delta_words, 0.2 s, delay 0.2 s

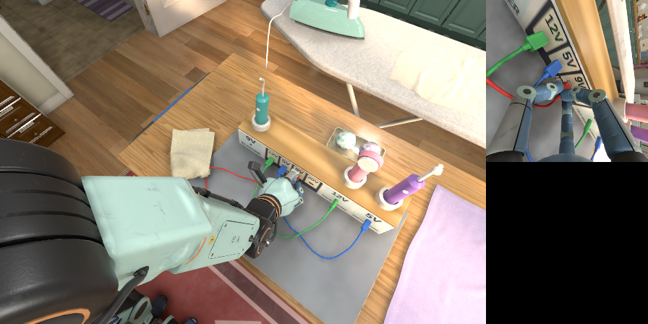R 114 596 247, 49 59 64, 86 -44 -25, 7, tips 0 -15 145, -3 -1 136, -14 8 145. Base. Camera 661, -3 89 45, 100 3 0

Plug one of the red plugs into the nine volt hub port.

R right 4 away 5 tipaway 0 close 7t500519489i499500500m520480483 B500500500
